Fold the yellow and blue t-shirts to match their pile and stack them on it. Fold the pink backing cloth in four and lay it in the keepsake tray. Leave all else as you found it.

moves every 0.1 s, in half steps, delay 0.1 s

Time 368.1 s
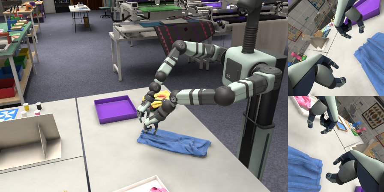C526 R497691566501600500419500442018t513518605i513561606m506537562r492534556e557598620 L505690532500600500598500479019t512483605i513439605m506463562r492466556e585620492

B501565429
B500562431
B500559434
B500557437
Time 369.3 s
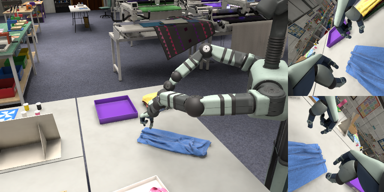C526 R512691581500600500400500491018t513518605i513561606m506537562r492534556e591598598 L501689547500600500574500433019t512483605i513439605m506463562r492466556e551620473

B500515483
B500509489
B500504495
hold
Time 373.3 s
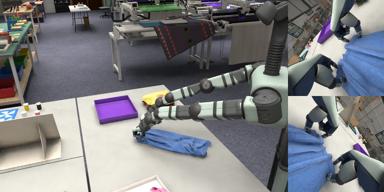C526 R499719586501600500400501500018t513518604i513562606m506537562r492534556e589644576 L489718556500600500574500433019t512482604i513438605m506463562r492466556e563645504

R504500499499500502500e504508501 L508504494t500496500i500504500
R507502498t500501500i500498500e503506505 Lt501491498i501509498m500500498r500500498e494500492
R508504500500500500500t500503500i500498500e508522500 L508504494t502485497i502514497m500500497
Rt500507499i500493499m500500499r500500498e512532495 Lt502483496i502514496r500500497
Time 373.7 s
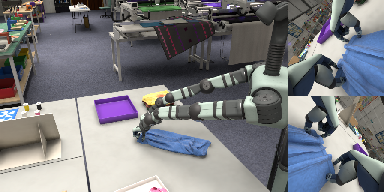C526 R499719586500600499400500500018t513518604i513561605m506537562r492534556e590644576 L490718556500600500574500433014t512480604i513442605m506463561r492466555e562644503

R507504498t500502500i500499500m500500501r500499500 L506504494t501487497i501510497m500500497e489494488
R509504499t500504500i500497500e497492510 L506502494t500491498i500507498r500500498
R511504499i500498501r500500501e494480513 Lt500492498m500500497r500500498
R511506499500500500500e496482511 L507500496t500492498i501508498r500500498
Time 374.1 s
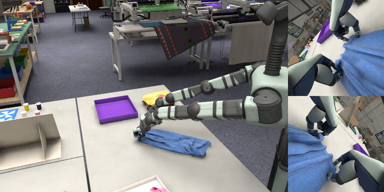C526 R499719586500600500400500500014t513520604i513557605m506536562r492533555e590645576 L490719556500600500574500433000t514468602i514452603m506463558r492466552e560642501

R511504499t500503500i500496500e498486508 L508500494t500491497i501509497m500500497r500500498
R511504499i500495500e499490504 L508500494i502510497r500500498
R511504497t499503501e498490501 L508500494t501490497i502511496m500500498r500499498
R511504497i500496500e498494501 Lm500499498r500499498
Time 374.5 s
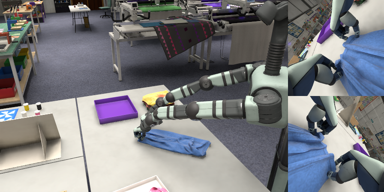C526 R500719586501600500400501500008t513524604i513553605m506536563r492534556e589640578 L491719556500600500574500433000t514466602i514452603m506463555r492466550e558640498

Rt499503501i500496500e501502502 L506502494i502511496
R509506499t500504500 Lt501489496i502512496r500499499
Rt501503499i501496499m500500499 L506502495r500499499
Rt501510497i502489496m500500498r500500498 Lt500489496i501513495r500499499
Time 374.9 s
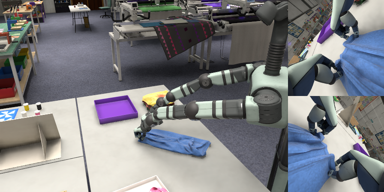C526 R500719586500600500400500500003t512527605i513549606m506536563r492534556e588637578 L491719555500600500574500433000t514466603i514452604m506462553r492465548e557639497

R507506498t501516495i503484494m500500497 Lr500499499
R507504498t502516494i503485493m500500497r500500497 Li502513495
Rm500500497 L506502495
Rm500500497r500500498
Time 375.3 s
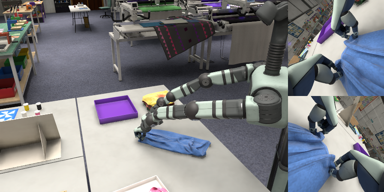C526 R501719586500600500400500500000t513531604i514544604m506537560r492534553e588636579 L491719555500600500574500433000t514466603i514453604m506462553r492464547e557639497

Rr500500498 Lt501488495
Rm500500497r500500498
Rt501514495r500500498
Rm500500497r500500498
Rr500500498
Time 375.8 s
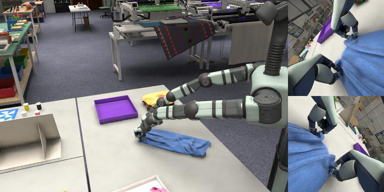C526 R501719586500600500400500500000t513531603i514544604m506537555r492534550e588636579 L491719555500600500574500433000t514466603i514453604m506462553r492464547e556639496

R505494497m500501498r500501498 L506494495
R507476496500498500500 L508478494
R508460494501496502500m500501499 L510462495501500502500
R511452493501494502500r500501499 L512454495501502502500
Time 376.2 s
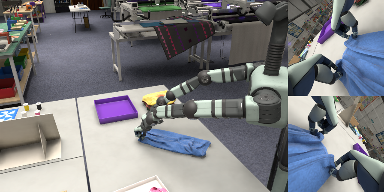C526 R501716585500600500400500499000t513531604i514544604m506538553r492535548e587632579 L492716555500600500574500433000t514466603i514453604m506462553r492464547e555636494

R515456492 L514454494
R514460494499496502500 L512458493t501487495
R512464493499496502500 L512462493499502502500
R512466493 L515464492
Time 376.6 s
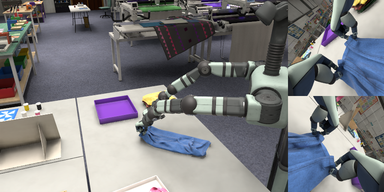C526 R503708584499600500400499496000t513531604i514544604m506538553r492536547e587619581 L494707554499600500574501432000t514466603i514453604m506462553r492464547e550627488

R516464495500498500500 L517466491502502501500i503514494
R523462494502496501500 L520466489502502501500
R526464491 L522464490
R528466492500498500500 L526466491500502500500i500514494
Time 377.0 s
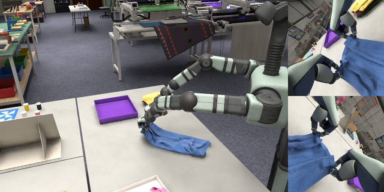C526 R507700583498600501400498493000t513531604i514544604m506538553r492536547e588608581 L497700552498600501573502431000t515466603i516453605m506462553r492464547e548620482

R528468492499498502500 L528470490499504502500
R530470492 L531470488
R525478493500498500500 L524476491500502500500
R514488496 L512488495
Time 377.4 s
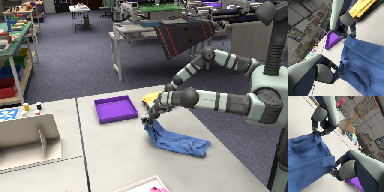C526 R512693581497600501400497492000t513531604i514544604m506538553r492536547e590598581 L503693550497600501571503430000t513466603i514453604m506462553r492464547e547613476

hold
hold
hold
hold
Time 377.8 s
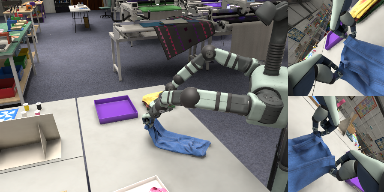C526 R513693581498600501400498492000t513531604i514544604m506538553r492536547e591596581 L503692550497600501571503430000t513466603i514453604m506462553r492464547e547612475

hold
hold
R502498499
R502498499
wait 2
R516486495 L515486492
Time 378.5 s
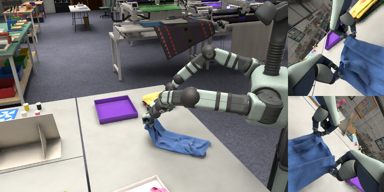C526 R513693581498600501400498492000t513531604i514544604m506538553r492536547e591596581 L503692550497600501571503430000t513466603i514453604m506462553r492464547e547612475

R531474488501498502500 L528474483501502502500e498486472
R538470486 L535468481e499482468
R538472484500498500500 L536472480499502502500e500484473
R538474486500496500500 L533474481499504502500
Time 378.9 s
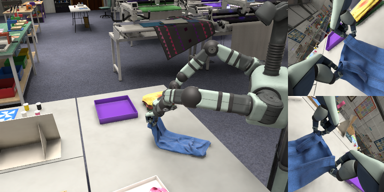C526 R519688578497600501400497491000t513531604i514544604m506538553r492536547e593590581 L509687547496600502570504429000t513466603i514453604m506462553r492464547e547608470

R537476488 L534478483
R540480487499498502500 L534480483500502500500
R540484485501498502500e518476503 L535482481
R540486485502498501500e516478503 L537484480499502502500
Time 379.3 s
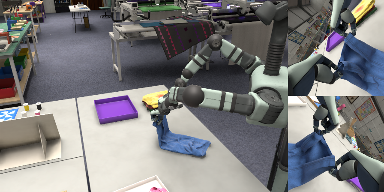C526 R527683576495600501401495489000t513531604i514544604m506538553r492536547e597582580 L516683543495600502569505428000t513466603i514453604m506462553r492464547e548604464

R540486485500498500500e515478498 L541486481
R542486486500496500500 L541488483500504500500
R543488484 L541490481500504500500
R541488481499498502500 L541490481
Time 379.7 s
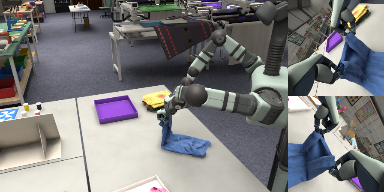C526 R536681572495600502401495487000t513531604i514544604m506538553r492536547e601576580 L524680539495600502567505426000t513466603i514453604m506462553r492464547e549601459

R544490480 L543490482501502502500
R543492482502498501500 L543492482
R542494486502496501500 L541494483500502500500
R543496488 L539498483500502500500
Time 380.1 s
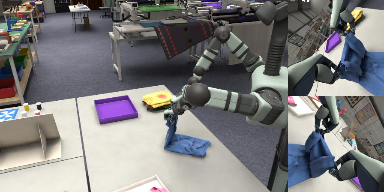C526 R544679568494600502401494485000t513531604i514544604m506538553r492536547e605571578 L533679535493600503566506425000t513466603i514453604m506462553r492464547e550599455

R543500488500498500500 L539502481499502502500
R545504484500498500500 L541504481499502502500
R543506482499498502500 L543504482499504502500e499506489
R541508483501498502500 L543504482
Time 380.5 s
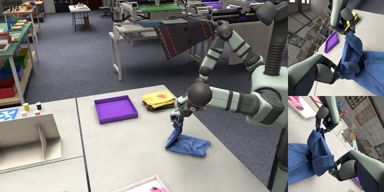C526 R554679565493600502402494483000t513531604i514544604m506538553r492536547e608568577 L542679531492600503565507424000t513466603i514453604m506462553r492464547e550597453

R540508485502496501500 L541508483500502500500
R540510487 L538508484
R538510486499498502500 L538508486499502502500
R536512486499498502500 L535510488
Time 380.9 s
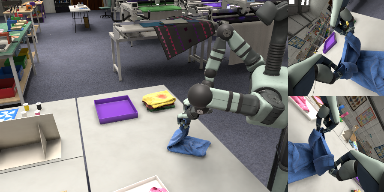C526 R562681562492600503402493481000t513531604i514544604m506538553r492536547e608568576 L550681527492600503563508423000t513466603i514453604m506462553r492464547e550598452

R536512486 L535512490499502502500
R535514488502498501500 L536514490500504500500
R535516490502496501500 L537518488500504500500
R533520487 L535520488
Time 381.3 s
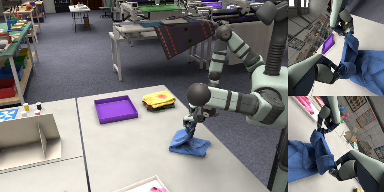C526 R569684559491600504402492480000t513531604i514544604m506538553r492536547e606569575 L557684525491600503561508421000t513466603i514453604m506462553r492464547e550599455

R533522489499498502500 L533522489501502502500
R530524490 L530524490
R528526490501498502500 L528526492499502502500
R526526489 L528526492499504502500e492532512
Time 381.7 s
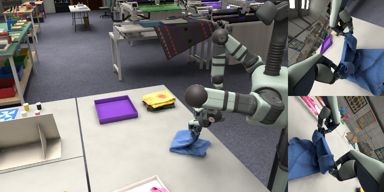C526 R575689557490599503403491478000t513531604i514544604m506538553r492536547e602574576 L564689522490599504560509421000t513466603i514453604m506462553r492464547e548602459

R526526491500496500500 L526526491e492538506
R524530491500496500500 L526528491499502502500e494542505
R519532491501498502500 L525530495499502502500e496544501
R517534493501498502500 L520532498502502501500e496554474
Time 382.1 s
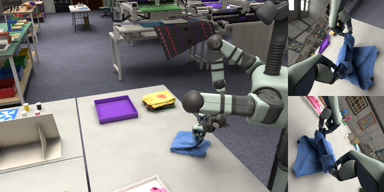C526 R580696555490599504403491476000t513531604i514544604m506538553r492536547e596582579 L569696521489599504558510419000t513466603i514453604m506462553r492464547e547610462

R517536493 L516534496502502501500e500568444
R512532493499498502500 L514532496499504502500e508576425
R508532494501496502500 L513530498499504502500e519580418
R507536498 L510532501e526576428
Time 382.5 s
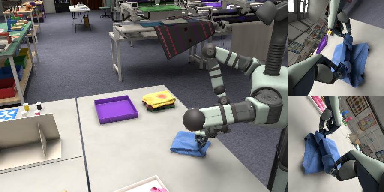C526 R583703554488599504404490474000t513531604i514544604m506538553r492536547e592595585 L572704520488599504557510418000t514466603i514453604m506462553r492464547e547624452

R509536499500496500500e493566529 L506534502501502502500e524562455
R506526500e498552527 L502526501e516546476
R504512501
R502502501499500502500
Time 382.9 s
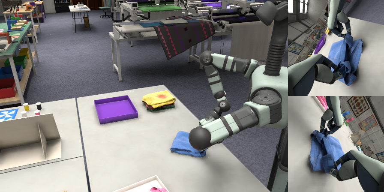C526 R584710553488599504404490472000t513531604i514544604m506538553r492536547e591607591 L572710519488599504556510418000t514466603i514453604m506462553r492464547e552638442

hold
hold
hold
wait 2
R502502499 L503502497
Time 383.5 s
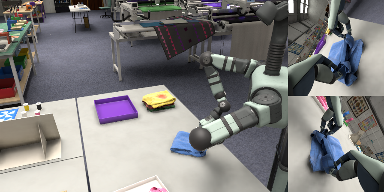C526 R584710553487599504405489472000t513531604i514544604m506538553r492536547e591609592 L572710520487599505556511418000t514466603i514453604m506462553r492464547e552638442

R499504496 L500504494
R500506494 L498504493
R500504494 L500504494
R500504494 L500504494
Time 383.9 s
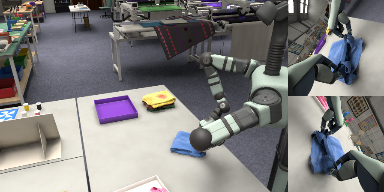C526 R583711552487599504405489472000t513531604i514544604m506538553r492536547e591609591 L571710519487599505556511418000t514466603i514453604m506462553r492464547e552638441

R499504496 L500504494
R501504498
hold
hold
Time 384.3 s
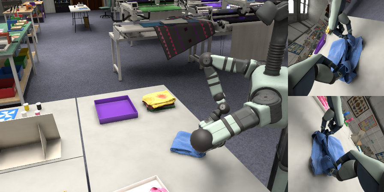C526 R583712551487599504405489472000t513531604i514544604m506538553r492536547e590609590 L571711518487599505556511418000t514466603i514453604m506462553r492464547e553638440

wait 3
R504500501
hold
hold
R502500501
hold
Ri502487494
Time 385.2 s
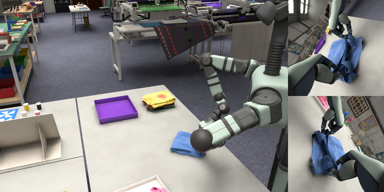C526 R583712551487599504405489472000t513531604i514544604m506538553r492536547e590610590 L571711518487599505556511418000t514466603i514453604m506462553r492464547e553639440

R504500501t501510497i502491497m500500501r500500502 L504502499t501492497i502510496m500500502r500501502
R504502501t500503499i499500499m500500505r500499504 Lt499500500i500502499m499501506r500502505
Rt499494501i495509501m500498507r500499504 L506502500t499509501i499493501m499500506r500501506
R504500499t500497501i497507501m500499506r500499505 L507502498t499507501i499496501m500501507r500500506
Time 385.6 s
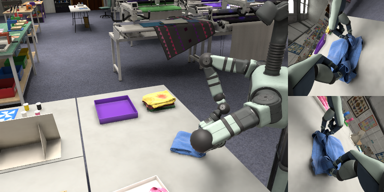C526 R583713551487599504405489472000t512532603i516545604m506538556r492535550e590610590 L571711518487599505556511418000t513467603i514452605m505463556r492465550e553639440

R506500500t500493501i497509501m500500505r500499505 Lt499509501i499493501r500501505
R508502500501500498500t500493500i498508500m500500502 L507500498500502500500t500508500i500493500r500501503
R513502500499498496500t500490500i499509500m499500502 L514500496499504496500t500509500i500492500
R520500498497496491500i500507500 L517498491497504491500t500506500
